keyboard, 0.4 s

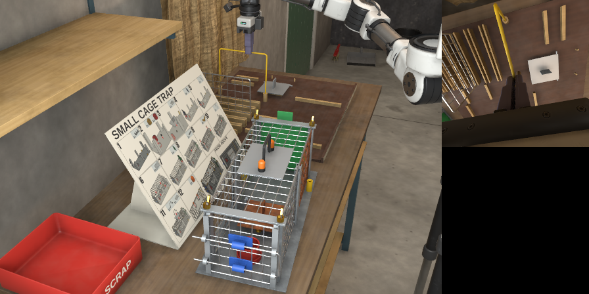R 83 544 1558, 0 100 0, 39 0 92, 3. Base. Camera 732, -1 51 86, 100 2 0

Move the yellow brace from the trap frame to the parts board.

> f6 w1 x3
